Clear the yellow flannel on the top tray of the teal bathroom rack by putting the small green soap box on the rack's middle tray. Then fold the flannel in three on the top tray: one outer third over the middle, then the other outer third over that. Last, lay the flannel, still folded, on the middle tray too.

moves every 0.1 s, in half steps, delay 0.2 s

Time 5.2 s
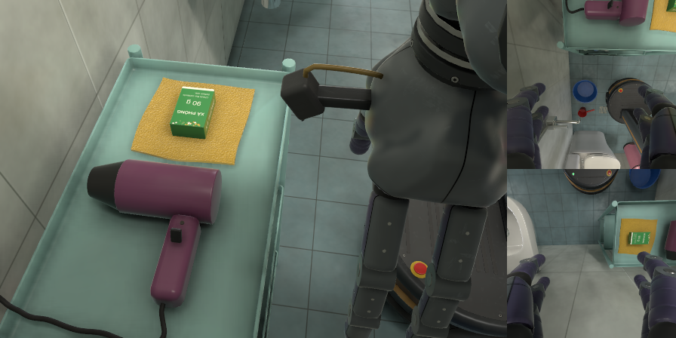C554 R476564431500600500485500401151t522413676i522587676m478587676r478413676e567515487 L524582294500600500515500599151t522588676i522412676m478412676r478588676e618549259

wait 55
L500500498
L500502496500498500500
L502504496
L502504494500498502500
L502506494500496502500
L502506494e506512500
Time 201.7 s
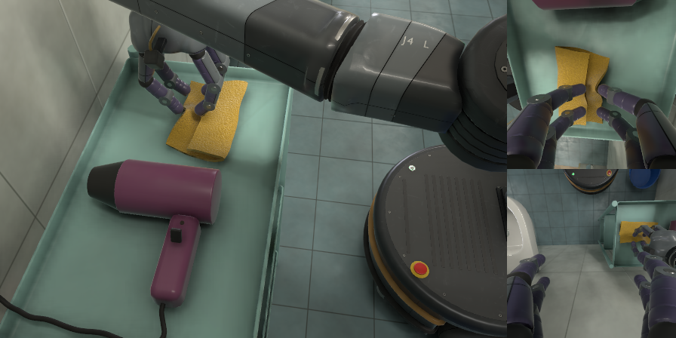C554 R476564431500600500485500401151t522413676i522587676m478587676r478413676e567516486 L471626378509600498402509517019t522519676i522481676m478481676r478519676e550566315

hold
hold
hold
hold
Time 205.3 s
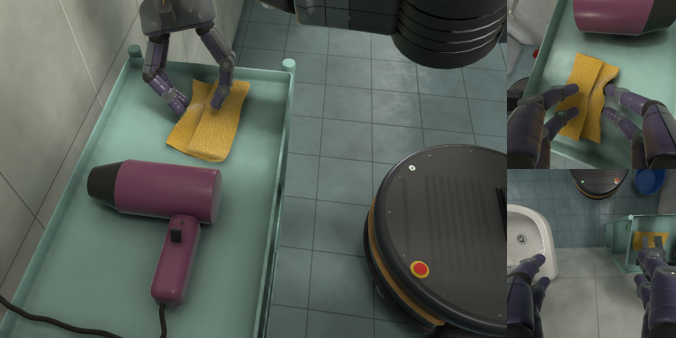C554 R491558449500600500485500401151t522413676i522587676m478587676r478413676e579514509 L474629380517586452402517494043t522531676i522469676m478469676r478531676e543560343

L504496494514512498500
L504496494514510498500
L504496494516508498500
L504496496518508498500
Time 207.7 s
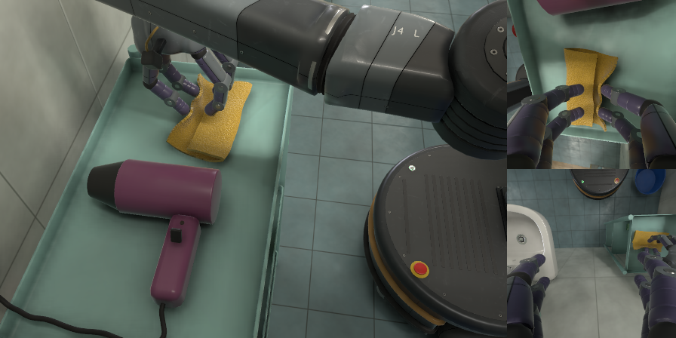C554 R491558449500600500485500401151t522413676i522587676m478587676r478413676e579514509 L475626377519598495404519522020t522521673i522482672m478482672r478518673e549565318

Lt500493499i500508499m500508499r500491499
L498502500t500492498i500509498m500510497r500490497
L498502500t500492498m500510497r500490497
L498500500t500493498i500508497m500512496r500489496
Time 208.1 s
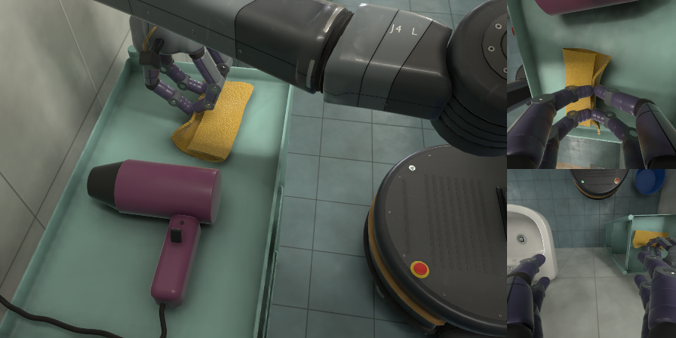C554 R491558449500600500485500401151t522413676i522587676m478587676r478413676e579514509 L474627377519598495404519522000t522512672i522494670m478493670r478507670e548565319

L498500500t500493498i500508497
L498500502t500491496i500512495m500515493r500485493
L498500502t500488495i500515493m500518491r500481491
L498500500t500486494i500519491m500521489r500478489
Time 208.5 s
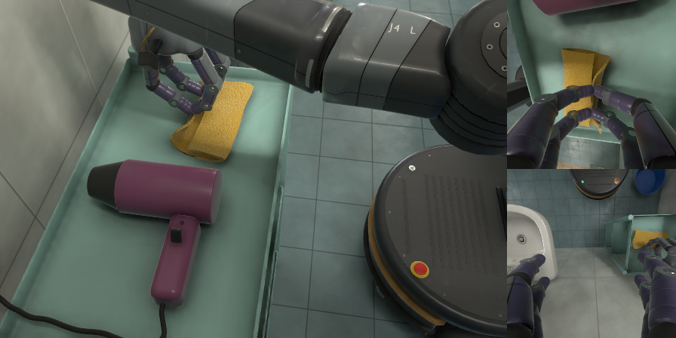C554 R491558449500600500485500401151t522413676i522587676m478587676r478413676e579514509 L474627377519598495404519522000t522509672i522495670m478493672r478507672e548565319

L496500500t500484492i500521489m500524487r500476487
Lt500483492i500522488m500525487r500475487
Lr500475486
Li500523487
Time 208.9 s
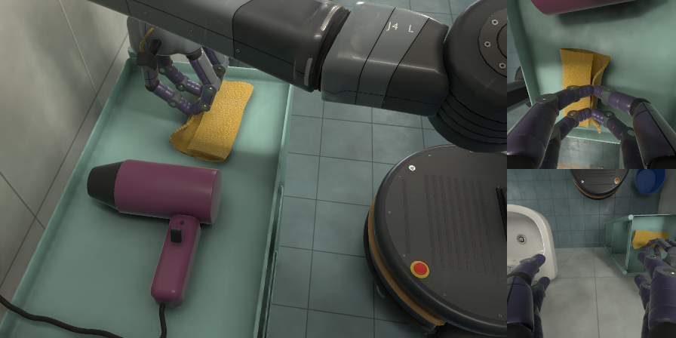C554 R491558449500600500485500401151t522413676i522587676m478587676r478413676e579514509 L473627377519598495404519522000t522509673i522496671m478493672r478506672e548564320

L500500500t500482491m500526486r500474486
hold
hold
Li500524487
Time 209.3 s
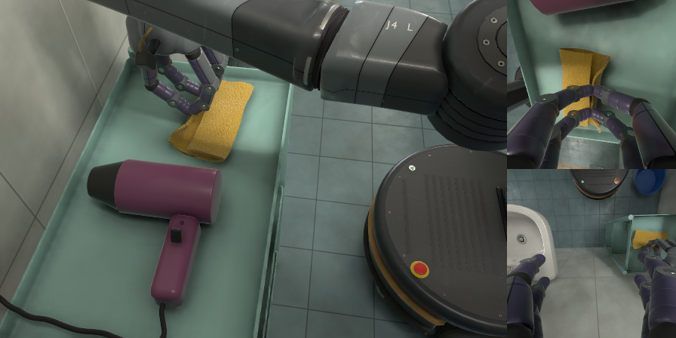C554 R491558449500600500485500401151t522413676i522587676m478587676r478413676e579514509 L473627377519598495404519522000t522509673i522496671m478494672r478507672e548564320

hold
Lr500473485
Lt500481490
hold
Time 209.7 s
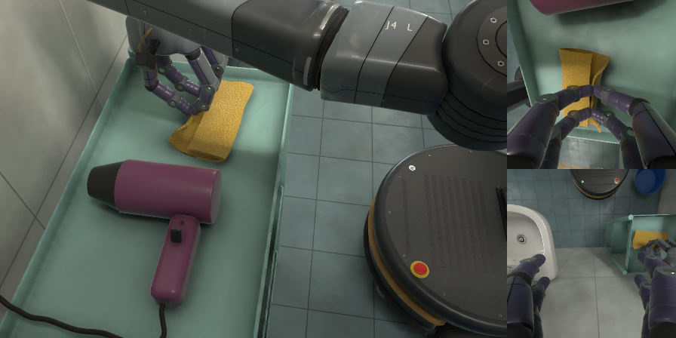C554 R491558449500600500485500401151t522413676i522587676m478587676r478413676e579514509 L473627377519598495404519522000t522509674i522496672m478494673r478507673e548564320

Lm500527485
hold
hold
hold
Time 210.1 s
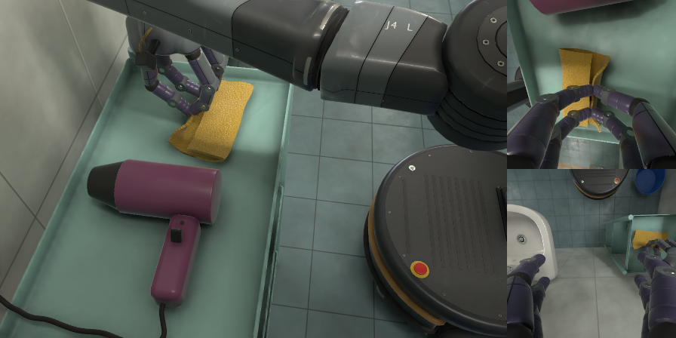C554 R491558449500600500485500401151t522413676i522587676m478587676r478413676e579514509 L473627377519598495404519522000t522509674i522496672m478493673r478506673e548564320

hold
hold
hold
hold
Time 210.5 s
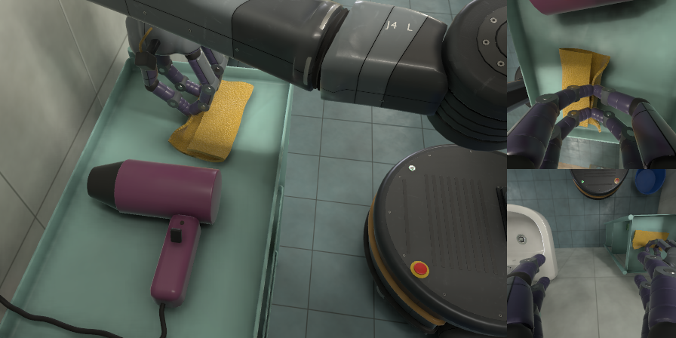C554 R491558449500600500485500401151t522413676i522587676m478587676r478413676e579514509 L473627377519598495404519522000t522509674i522496672m478494673r478506673e548564320

hold
hold
hold
hold
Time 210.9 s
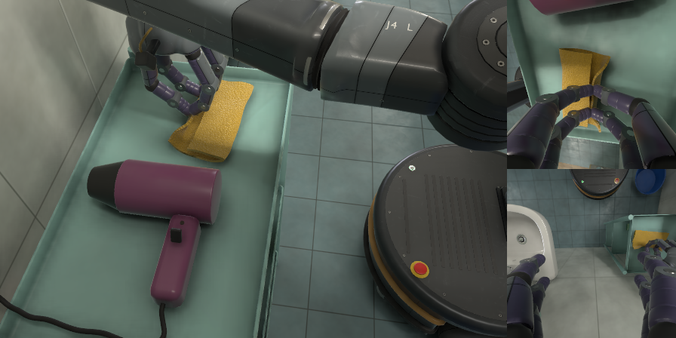C554 R491558449500600500485500401151t522413676i522587676m478587676r478413676e579514509 L473627377519598495404519522000t522509674i522496672m478494673r478506673e548564320

hold
hold
hold
hold
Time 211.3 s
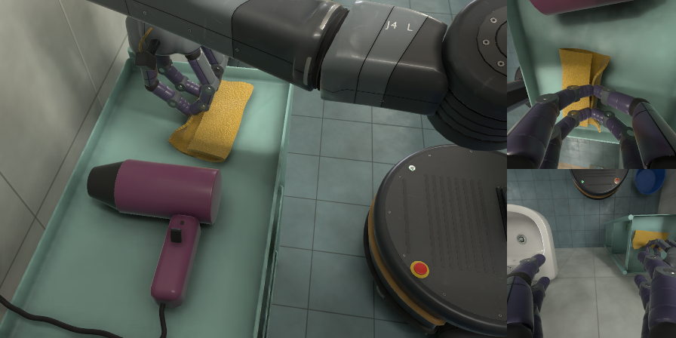C554 R491558449500600500485500401151t522413676i522587676m478587676r478413676e579514509 L473627377519598495404519522000t522509674i522496672m478494673r478506673e548564320

hold
hold
hold
hold
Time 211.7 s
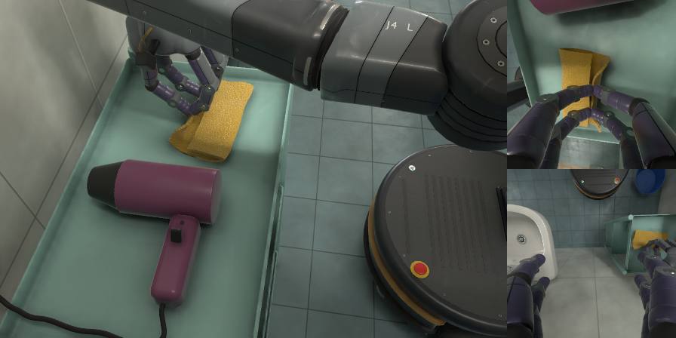C554 R491558449500600500485500401151t522413676i522587676m478587676r478413676e579514509 L473627377519598495404519522000t522509674i522496672m478494673r478506673e548564320

hold
hold
hold
hold
